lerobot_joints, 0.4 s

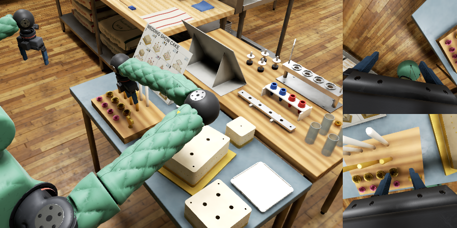R joints 105 18 -104 98 -88 81 -82, 773 88 164, 18 -7 -98, -33 -94 0, 50. L joints 108 80 -93 109 97 -103 44, 641 568 268, 0 0 -100, 26 -97 0, 110. Torso joints 539. Base. Camera -151 -743 1151, 63 41 -66, 56 -83 1
{"right_j1.pos": 105.1, "right_j2.pos": 18.0, "right_j3.pos": -103.5, "right_j4.pos": 98.0, "right_j5.pos": -88.5, "right_j6.pos": 80.9, "right_j7.pos": -81.6, "right_grip.pos": 45, "left_j1.pos": 108.4, "left_j2.pos": 80.5, "left_j3.pos": -93.2, "left_j4.pos": 109.1, "left_j5.pos": 97.5, "left_j6.pos": -102.8, "left_j7.pos": 44.4, "left_grip.pos": 100, "t1.pos": 539.1, "forward.pos": 0.0, "left.pos": 0.0, "turn_left.pos": 0.0}

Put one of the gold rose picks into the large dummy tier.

{"right_j1.pos": 101.8, "right_j2.pos": 13.4, "right_j3.pos": -106.0, "right_j4.pos": 95.8, "right_j5.pos": -92.3, "right_j6.pos": 77.7, "right_j7.pos": -77.1, "right_grip.pos": 45, "left_j1.pos": 108.4, "left_j2.pos": 80.4, "left_j3.pos": -93.2, "left_j4.pos": 109.2, "left_j5.pos": 97.5, "left_j6.pos": -102.9, "left_j7.pos": 44.5, "left_grip.pos": 100, "t1.pos": 539.1, "forward.pos": 0.0, "left.pos": 0.0, "turn_left.pos": 0.0}
